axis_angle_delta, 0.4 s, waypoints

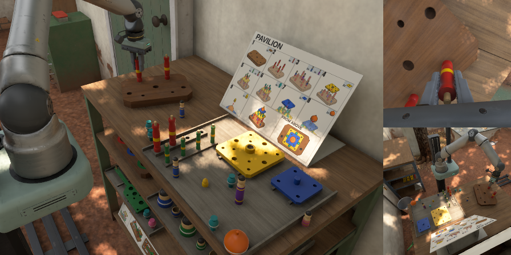R 498 373 957, 0 0 -100, -46 89 0, 22. Base. Camera -2 -743 1533, 46 67 -59, 83 -56 0

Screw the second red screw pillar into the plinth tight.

position: 0.1 -0.1 -0.2; rotation: -0.01 0.00 1.00 1.0; gripper: 3.3
base: 0.0 0.0 0.0
